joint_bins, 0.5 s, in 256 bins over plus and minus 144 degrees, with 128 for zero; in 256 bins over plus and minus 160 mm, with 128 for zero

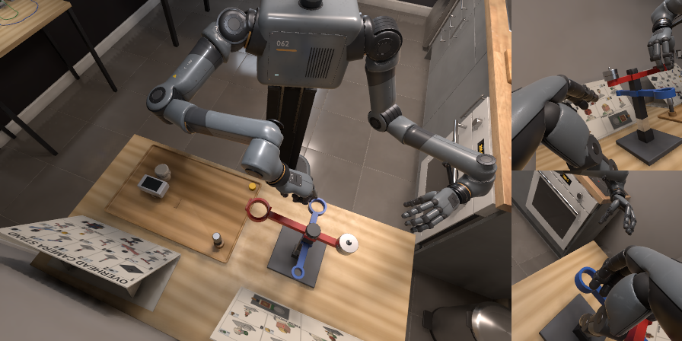R joints 53 48 -48 115 88 -69 -22, 498 0 271, 1 0 -100, 1 100 0, 35, tips 17 20 124, 26 72 125, 6 72 124, -13 40 66. L joints 7 19 39 94 93 -96 -43, 495 353 208, 15 -73 -67, -68 41 -61, 96, tips 17 13 122, 29 -106 123, 6 -107 125, -18 -107 121. Torso joints 748. Base. Camera 842 -93 976, -51 -3 -86, -8 100 1

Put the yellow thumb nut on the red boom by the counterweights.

112 140 127 142 118 138 132 94 128 126 129 128 131 129 128 130 129 128 128 128 128 128 128 128 128 128 128 255 128 128 128 128 128 128 128 128 128 128 128 128 128 128 128 128
